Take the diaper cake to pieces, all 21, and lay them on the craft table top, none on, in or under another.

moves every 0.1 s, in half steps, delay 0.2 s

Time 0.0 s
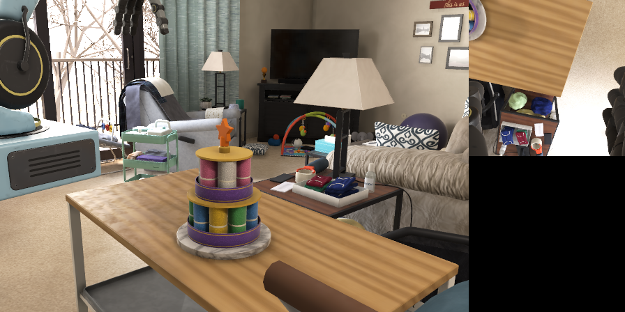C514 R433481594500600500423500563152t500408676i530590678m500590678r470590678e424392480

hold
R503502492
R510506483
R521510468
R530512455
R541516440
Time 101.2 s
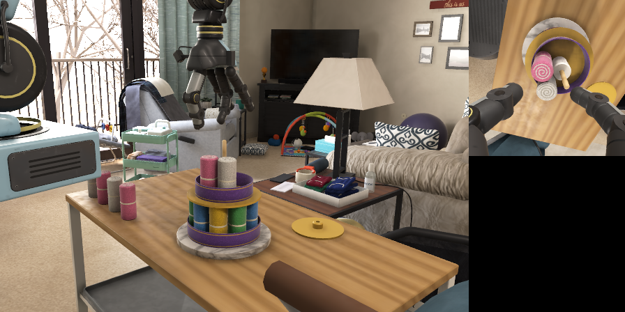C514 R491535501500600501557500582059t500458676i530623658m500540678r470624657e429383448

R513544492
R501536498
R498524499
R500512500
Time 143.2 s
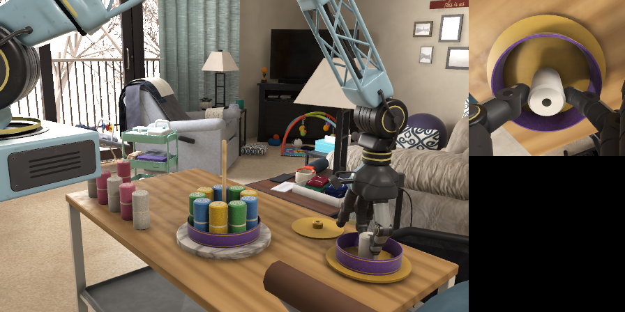C514 R580599476500600500490500599037t500468675i530603673m500529678r470600675e510440452

R498506499
R500506500
R500500500
R500498500
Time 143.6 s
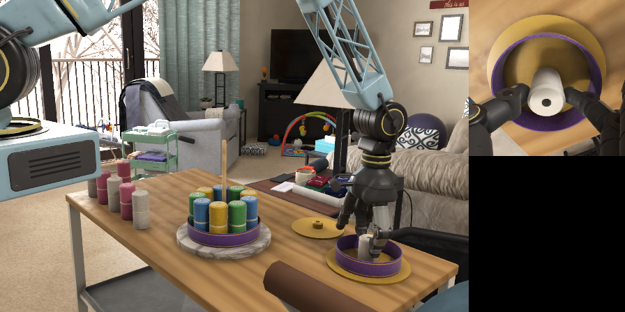C514 R579600476501600500490500599037t500468675i530603673m500529678r470600675e511440452

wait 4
Rt500508498i500503498m500488497
Rt500501500i500501500m500498500
Rt500499500m500501500
hold
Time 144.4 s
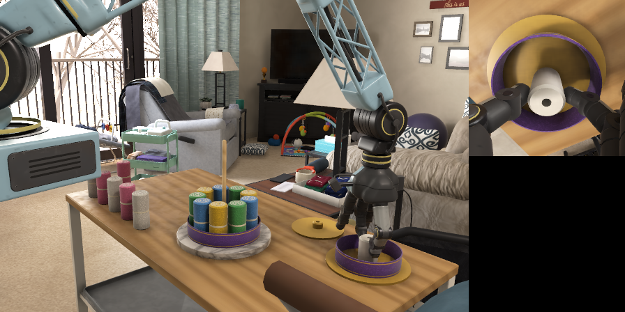C514 R579600476500600500490500599037t500468675i530603674m500529678r470600675e511440452

Rt500499500
Rm500501500
Rt500496500i500501499m500504500r500503498
Rt500491500i500511493m500509500r500513492
Rt500490500i500514491m500509500r500518488
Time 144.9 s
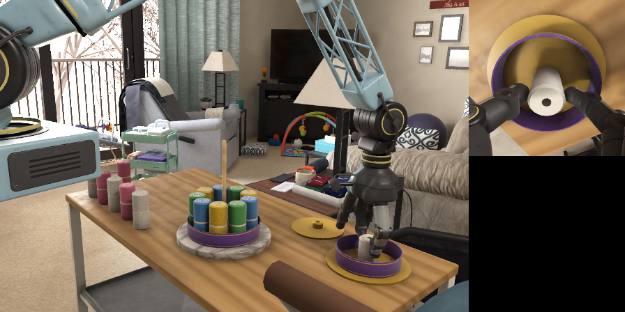C514 R579600476500600500490500599042t500466676i530603673m500532678r470600675e511440452

Rt500494500i500512491m500506500r500518487
Ri500508494r500513490
Ri500509492r500508493
Ri500507494r500505496
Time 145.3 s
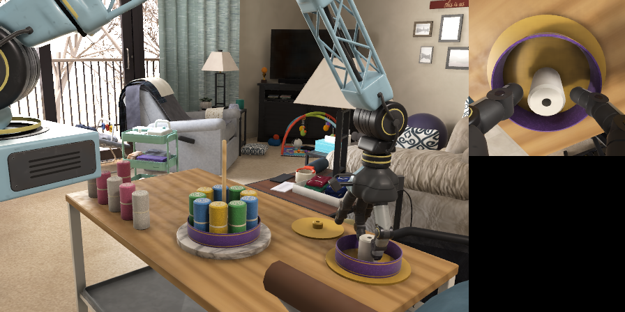C514 R579600476500600500490500599059t500458676i530616664m500540678r470618663e511440452

hold
hold
R500494500t500497500i500501499m500503500
R500488500t500493500i500501499m500506500
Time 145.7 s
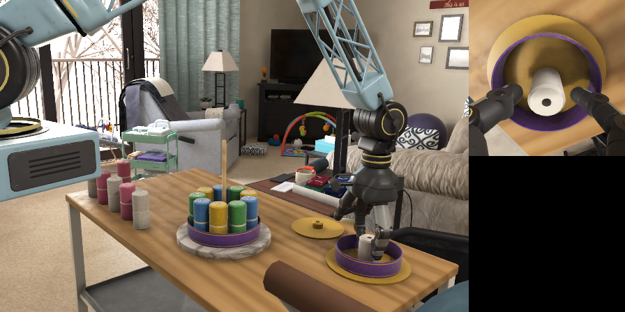C514 R579600476500600500490500599059t500458676i530624658m500540678r470625657e511440452

R500482500t500490500m500509500
R499480502t500489500m500511500
R500480500t500488500m500512500
R500482500t500488500m500512500
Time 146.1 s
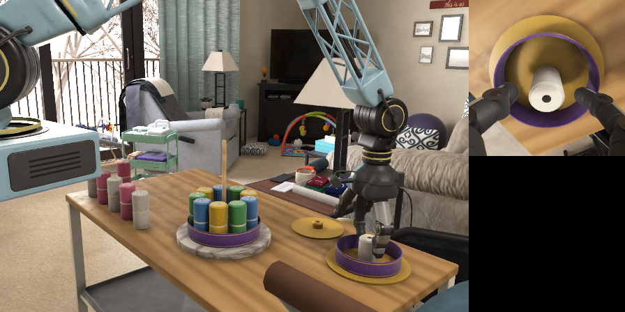C514 R579598476501600500490500599073t500451676i530624657m500547678r470625657e510439452

R501484498t500487500m500512500
R500486500t500487500m500512500
R500488500t500487500m500512500
R500492500t500486500m500511500
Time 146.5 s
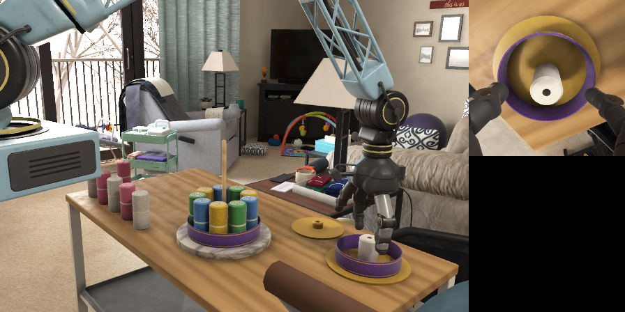C514 R580594476501600500490500599101t500437676i530624657m500562678r470625657e509437451

Rt500489500m500511500
R500498500t500488500m500511500
R500498500t500488500m500511500
Rt500488500m500511500
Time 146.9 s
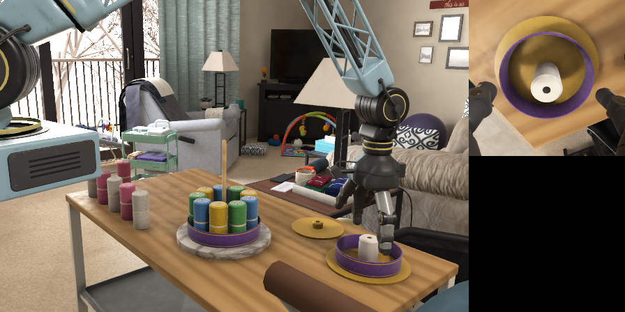C514 R579593476500600500490500599129t500423676i530624657m500576678r470625657e508436451

Rt500491500m500509500
hold
Rt500497500m500502500
R500502500
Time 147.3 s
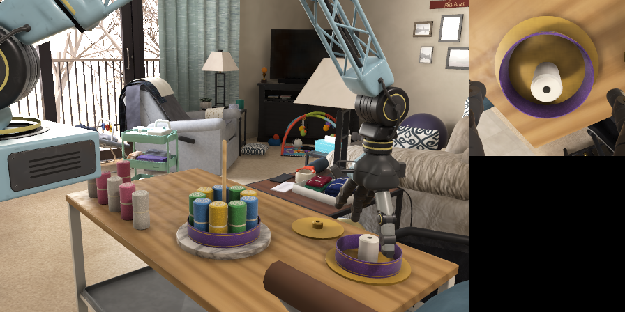C514 R579593476500600500490500599152t500409676i530624657m500590678r470625657e508436451

hold
hold
hold
R500508500
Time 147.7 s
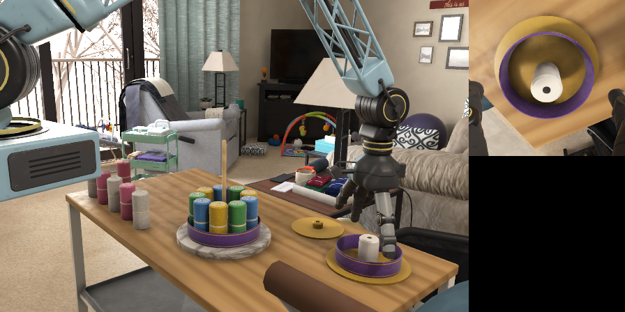C514 R580593476500600500490500599152t500407676i530624657m500591678r470625657e508436451

R500516500
R500526500
R500530500
R498534499
R498534499
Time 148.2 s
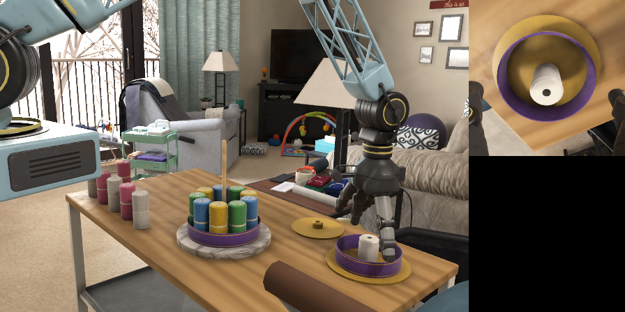C514 R580596476500600500490500599152t500407676i530625657m500591678r470625657e509438451

R498530499
R500526500
R500516500
R500510500
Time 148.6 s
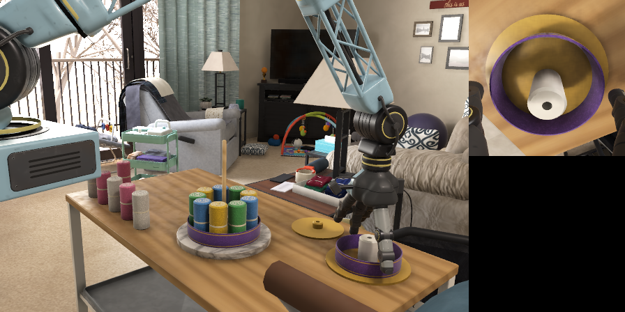C514 R579603475500600500490500599152t500407676i530625657m500591678r470625657e512442452

hold
R500502500
hold
hold
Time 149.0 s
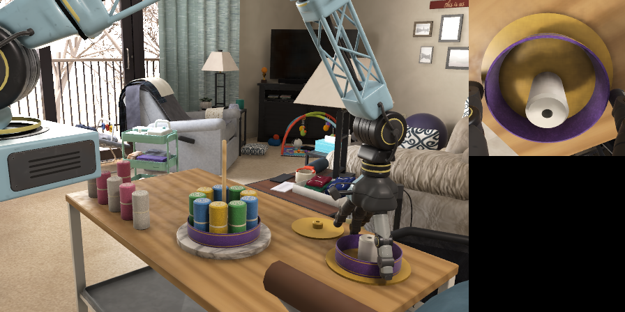C514 R580605475500600500490500599152t500407676i530625657m500591678r470625657e513444452

Rt500503500m500496500
Rt500505500m500495500
hold
Rt500504499m500496499
Rt500503500m500496500
Rt500504500m500496500
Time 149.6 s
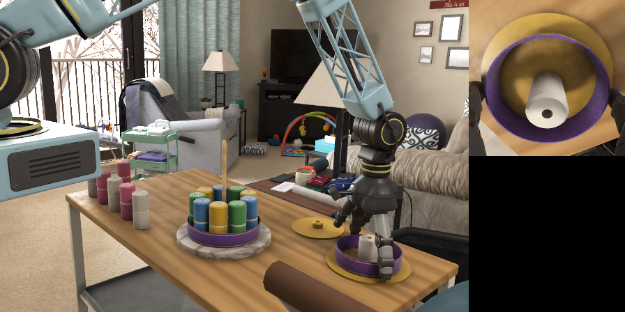C514 R580605475500600500490500599150t500412676i530625657m500585678r470625657e513444452

Rt500504500m500495500
Rt500499500m500499500
Rt500501501i500499501m500495502r500499501
Rt500505502i500493506m500490503r500496504
Rt500509502m500487503r500491507
Ri500492506r500491507
Rt500508502i500492506m500487502r500492506
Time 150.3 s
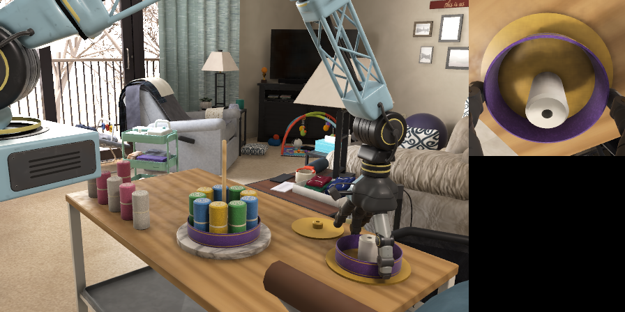C514 R580605475500600500490500599143t500415676i530623658m500581679r470623658e513444452

Ri500492506r500492506
Ri500492505r500492505
Ri500492505m500487503r500492505
Ri500492505r500492505
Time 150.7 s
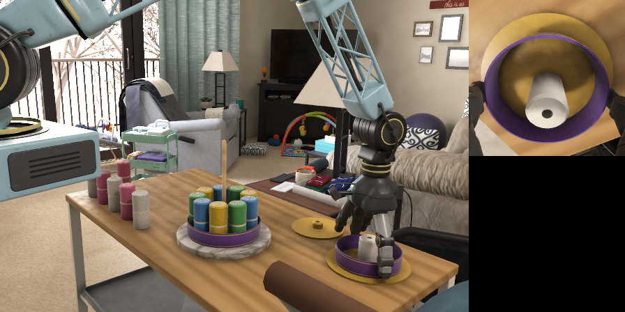C514 R580605475500600500490500599141t500416676i530614665m500580678r470614666e513444452

Ri500492505r500492505
R500498500i500492505r500493504
R500496500
R500492500
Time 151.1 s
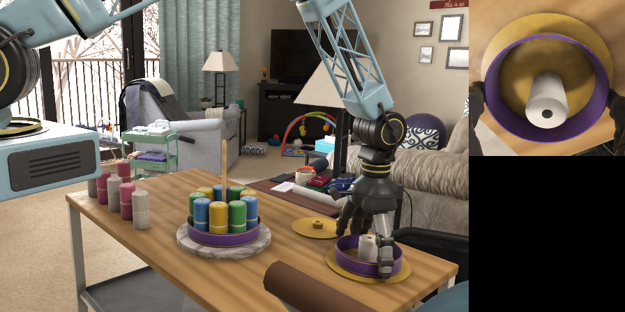C514 R580605475500600500490500599141t500416676i530603672m500580678r470603673e513444452

R499490502
R499488502
R499488502
R500488500t500508502i500500499r500498500
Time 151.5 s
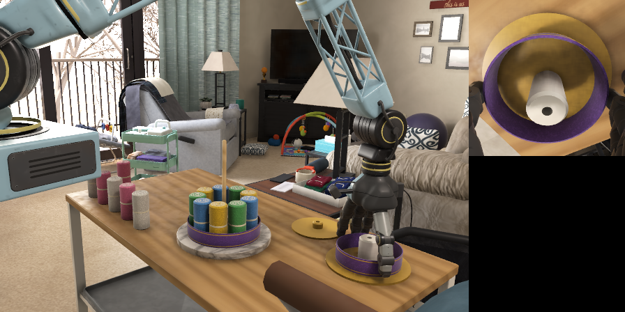C514 R580604475501600500490500599141t500416676i530598676m500580679r470599675e512443452

R500488500
R500488500i500499500r500498501
R500490500i500497501r500498501
R498494499
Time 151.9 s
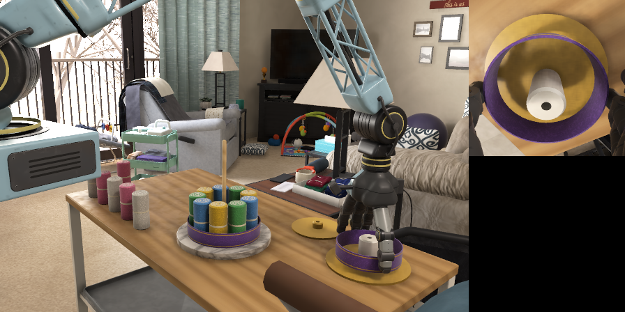C514 R580602476501600500490500599141t500416676i530597675m500580679r470597675e511442452

hold
hold
hold
R500490500
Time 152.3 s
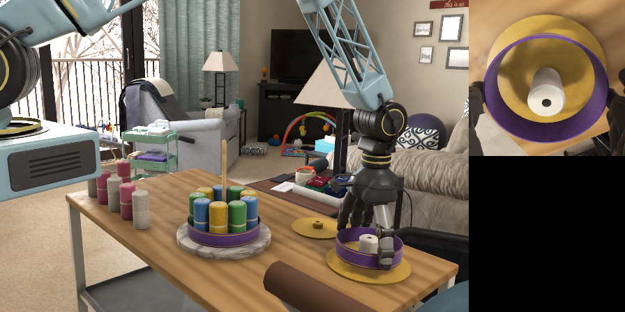C514 R579600476501600500490500599140t500416676i530595676m500580679r470595676e511441452

R500478500
R500464500
R499456502
R500444503
R498436506
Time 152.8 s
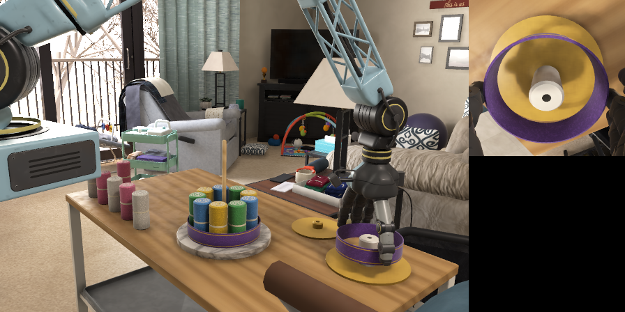C514 R579598476501600500490500599140t500416676i530595676m500580679r470595676e509438451

R495438516
R487450532
R480470555
R476484571
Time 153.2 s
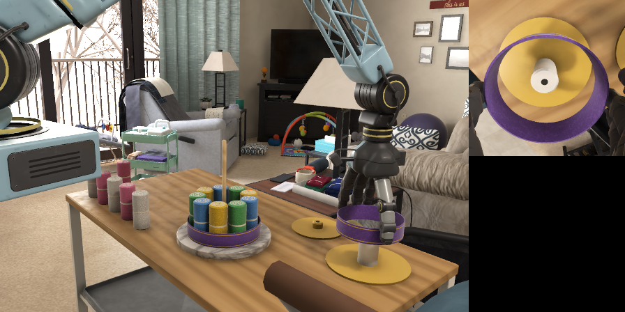C514 R579585477501600500490500600140t500416676i530595676m500580679r470595676e505431450

R472496583
R471500588
R470502589
R472502586
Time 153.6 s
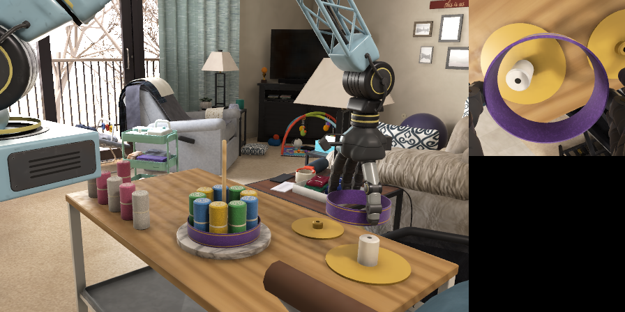C514 R575581490501600500490500600140t500416676i530595676m500580679r470595676e501428457

R473502589
R471502588
R467504587
R461506581
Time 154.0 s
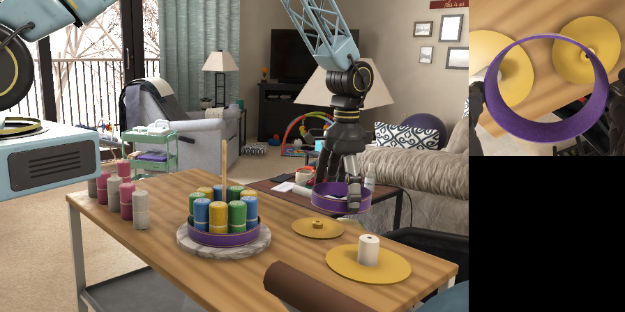C514 R569581507501600500490500600140t500416676i530595676m500580679r470595676e498430467

R453506575e474504550
R445506569
R441506568
R439508567
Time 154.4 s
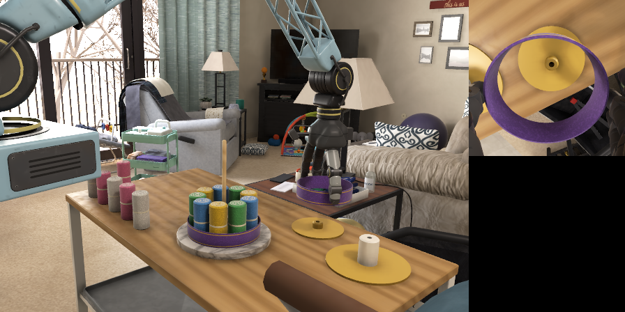C514 R561582524500600500490500600140t500416676i530595676m500580679r470595676e494431477

R440508570
R438508571
R441506571
R444508568
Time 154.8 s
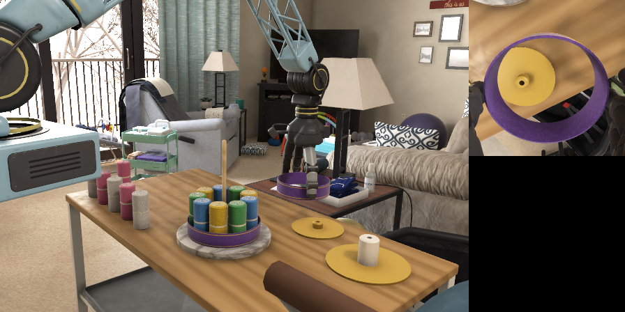C514 R549584537501600500490500600140t500416676i530595676m500580679r470595676e487431486

R445510562
R447516556
R461532543
R473548530
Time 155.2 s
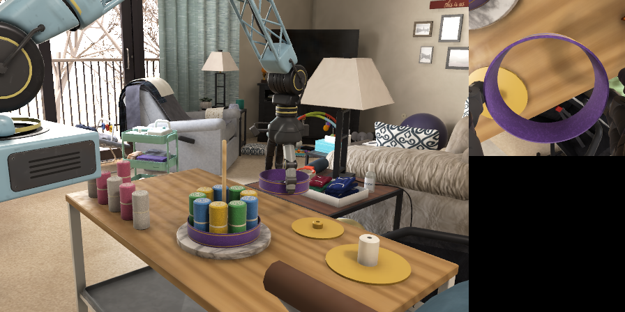C514 R538586551501600500490500600140t500416676i530595676m500580679r470595676e482432495

R488560513
R495558506
R500550500
R501540498
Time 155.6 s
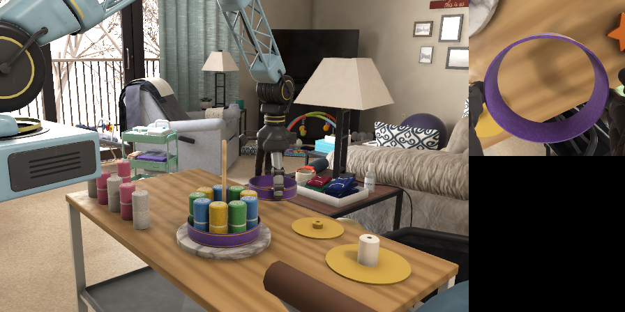C514 R532594558500600500490500600140t500416676i530595676m500580679r470595676e480438501

R501528498
R500518500
hold
hold
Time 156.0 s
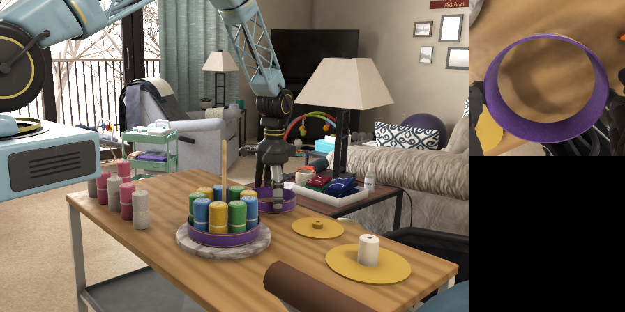C514 R532603558500600500490500600140t500416676i530595676m500580679r470595676e483444503

hold
hold
R500502500
R500506500
R498508499
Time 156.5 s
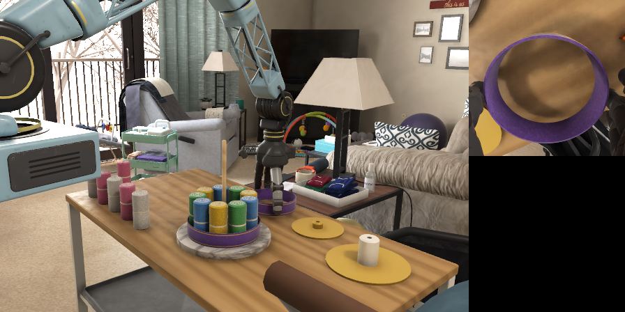C514 R532604558500600500490500599140t500416676i530595676m500580679r470595676e483444504

R500508497
R501506498
R500506500
R500508500
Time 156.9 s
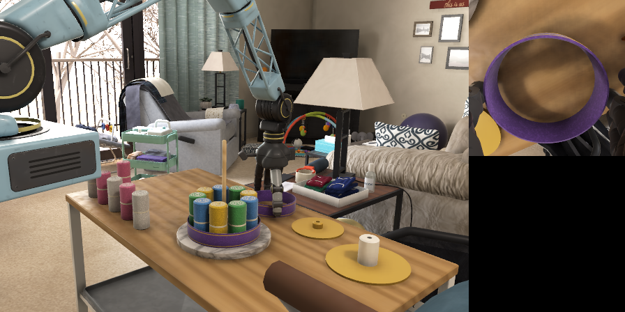C514 R532605558500600500490500599140t500416676i530595676m500580679r470595676e483445504

R498508499
R500506500
R500498500
hold
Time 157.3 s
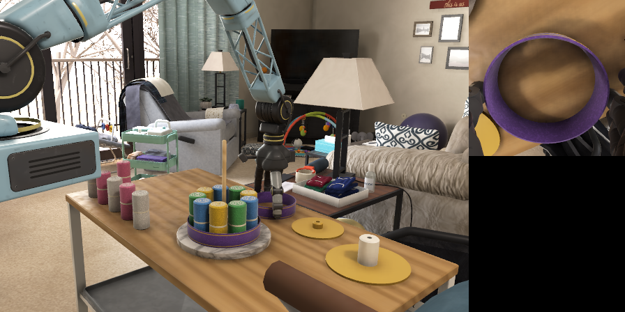C514 R532607558501600500490500599140t500416676i530595676m500580678r470595676e484446504

hold
hold
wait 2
Rt500505501m500494501
Rt500501500m500499500
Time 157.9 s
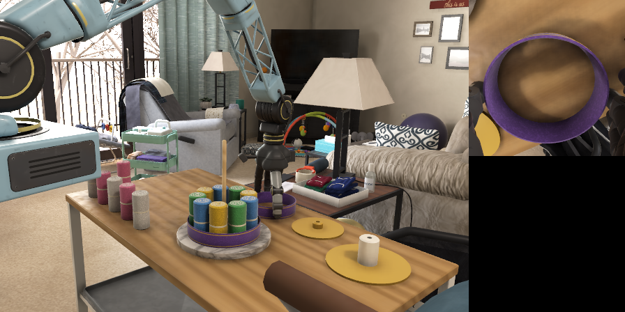C514 R532606558500600500490500599141t500416676i530595676m500581678r470595676e484446504

Rt500499500m500501500
hold
Rt500499501m500500501
Rt500499501m500501501
Rt500495501m500504501
Rt500494500i500514493m500507500r500514492
Ri500520489r500520489
Rt500498499i500522487m500503499r500520488
Ri500516489r500516488
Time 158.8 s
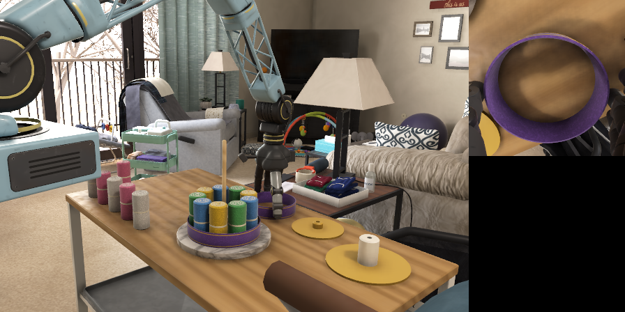C514 R532606558500600500490500599152t500410677i530597675m500587679r470597675e484446504

Ri500511491r500511491
Rm500501500
Rt500499500i500504496r500504497
Ri500505496
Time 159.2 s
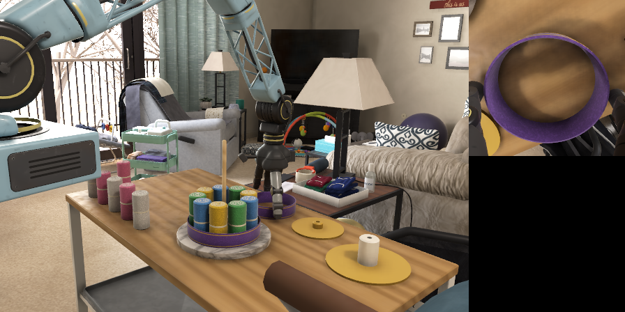C514 R532606558500600500490500599152t500408676i530621660m500590678r470620660e484446504

Rt500502500i500504496m500498500r500501499
R498488499t500506500m500495500
R498474499t500509500m500492500
R500454500t500510500m500490500
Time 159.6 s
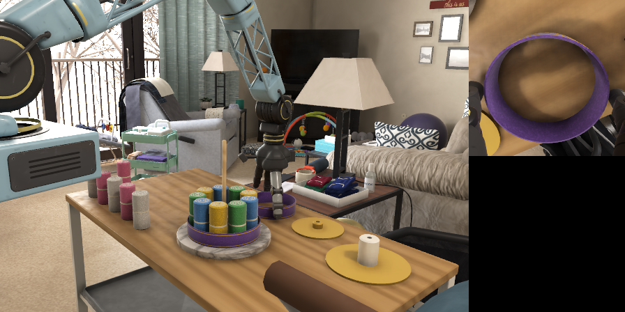C514 R532606558500600500490500599152t500409676i530624658m500589678r470624657e484446504

R499440502t500510500m500490500
R498424503t500505500m500501500
R493412503t500500501i500498502m500496501r500498502
R482412502500500497500t500503501i500494505m500490502r500493506
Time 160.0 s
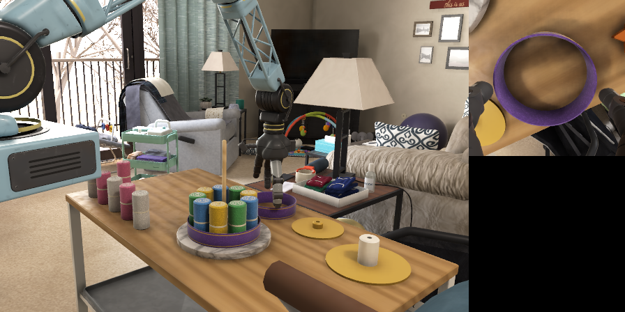C514 R532597558501600500490500599133t500421676i530624657m500577678r470625657e482441502

R467420501500502497500t500498499i500501500m500497499r500501500
R446434500499502494500t500502499m500498499r500502498
R430446498499502492500t500504499m500498499
R414456499500502490500t500509499m500493499
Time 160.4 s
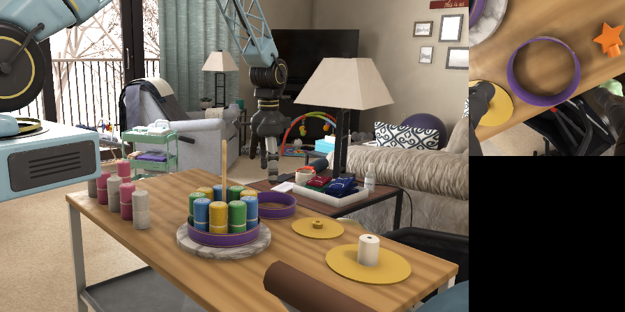C514 R527580558503600501491500600129t500421677i530623659m500573679r470622659e475428498

R404462500500504490500t500511500m500490500
R402464498499504487500t500510500m500489500
R402466496499504487500t500507500m500489500
R407470485499502487500t500506500m500489500
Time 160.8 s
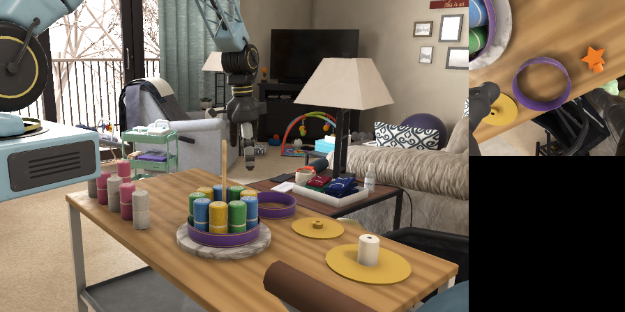C514 R510571558510600501493500600112t500430676i530625657m500566678r470625657e459416497

R417476472498502489500t500506500m500489500
R424486455498504489500t500508500m500489500
R429490444499504487500t500509500m500488500
R437496430499504487500t500509500m500488500
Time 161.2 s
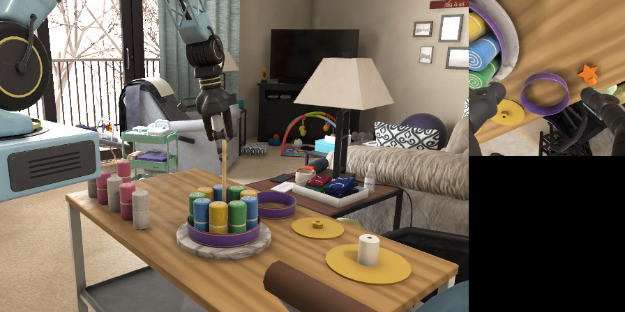C514 R492566554518598501495500600092t500437676i530625657m500552678r470625657e440407496

R443500422499504487500t500509500m500488500
R445506416498504489500t500509500m500495500
R446508414499502487500t500509500m500495500e432482485
R453512412498502489500t500510500m500497500
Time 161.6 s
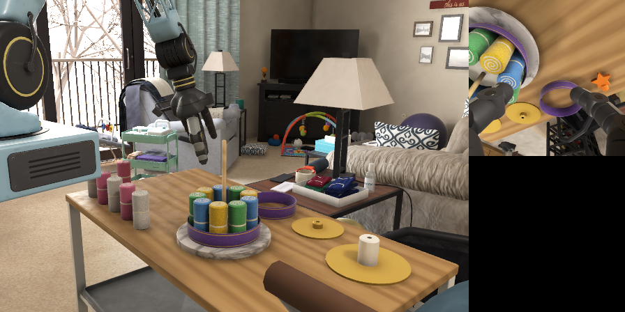C514 R480565540527596501498500600069t500446676i530625657m500539678r470625657e424401493

R464516413500502490500t500511500
R481522417t500501500m500498500
R495528422498502496500t500503499i500498502m500493498r500498502
R506530430t500503500i500499500m500499500r500501500
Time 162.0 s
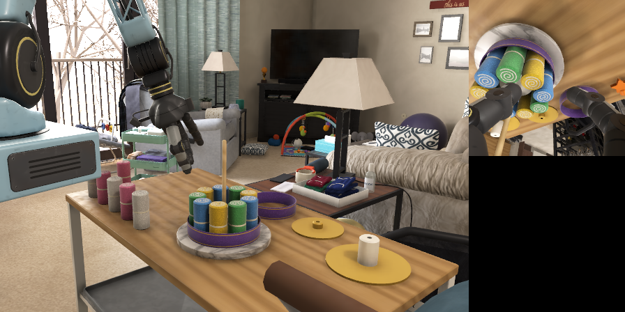C514 R472568523533594501499499600055t500457676i530625657m500535678r470625657e410398492

R507528446t500505500i500500499m500501500
R504520461t500505500i500501499
R504512474t500502500m500498500r500499501
R503506485t500502500m500501500r500501499
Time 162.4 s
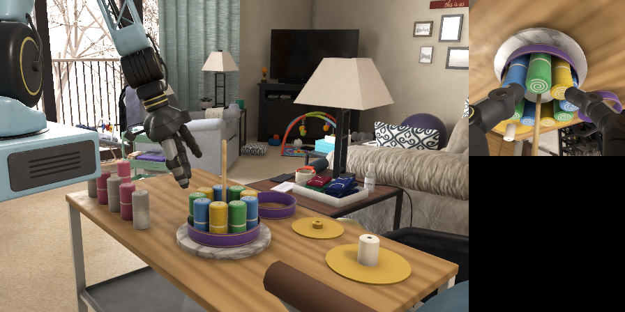C514 R472573510534594500500500600050t500460676i530623657m500533678r470625657e405401497

Rt500502500
Rr500501499
R500498500
Rr500502498
R500504500
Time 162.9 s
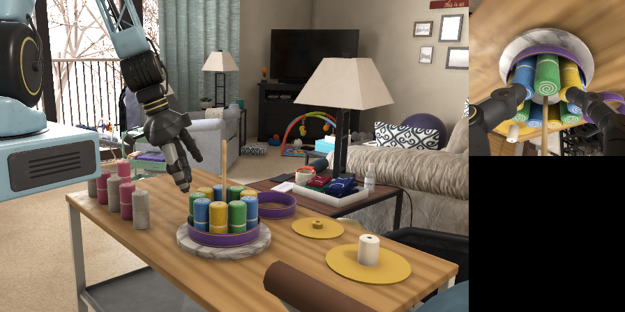C514 R473574507534594500500500600048t500463676i530625657m500534678r470623658e405403499

R502514501
R504522501
R504530501
R506532499
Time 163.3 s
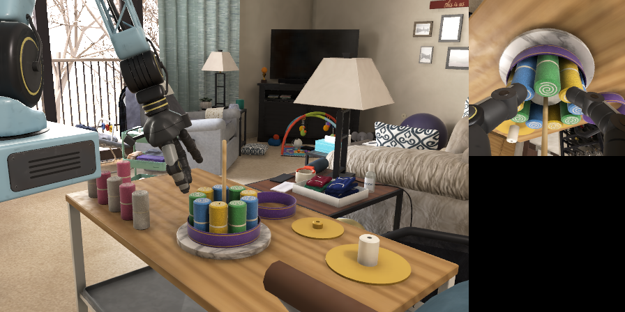C514 R473575507534594500500500600048t500463676i530625657m500535678r470623659e405404500

R504534501
R504530501
R503526500
R503520500
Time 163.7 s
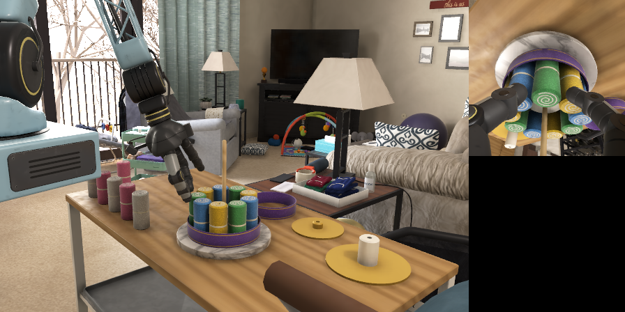C514 R474581508534594500500500600048t500463676i530625657m500535678r470623659e405410507

R503516500
R503510500e494514515
Re491510509
hold
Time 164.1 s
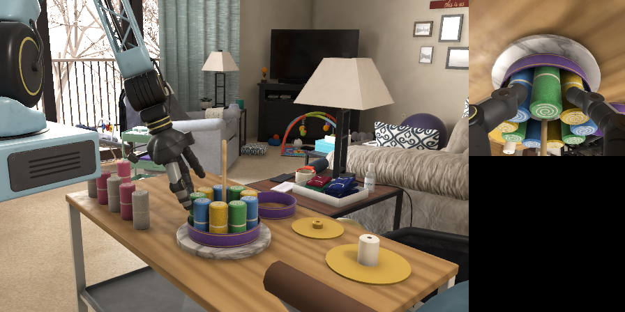C514 R475586508534594500500500600048t500463676i530625657m500535678r470623659e406414513

hold
hold
R502500501t500503500m500498500r500502498
R504500501t500505500m500495500
